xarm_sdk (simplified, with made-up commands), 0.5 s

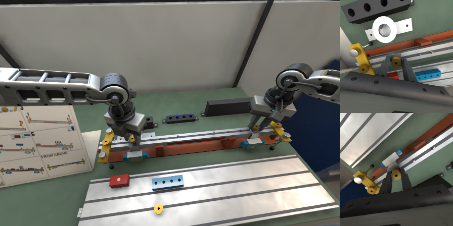R 387 -371 112, 0 0 -100, 40 92 0, 23. L 388 88 112, 0 0 -100, -45 -89 0, 33. Base. Head -7 46. Camera 120 -10 503, 69 -8 -72, -12 -99 0
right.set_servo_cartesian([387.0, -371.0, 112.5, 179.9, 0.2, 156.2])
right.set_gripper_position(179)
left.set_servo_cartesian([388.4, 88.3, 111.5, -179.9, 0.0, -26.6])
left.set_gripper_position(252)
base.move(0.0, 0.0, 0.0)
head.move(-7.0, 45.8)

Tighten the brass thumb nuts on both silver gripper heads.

right.set_servo_cartesian([387.1, -370.9, 112.4, 179.9, 0.2, 91.5])
right.set_gripper_position(1)
left.set_servo_cartesian([388.2, 87.9, 111.6, -179.8, 0.0, 37.9])
base.move(-0.2, 0.0, 0.0)
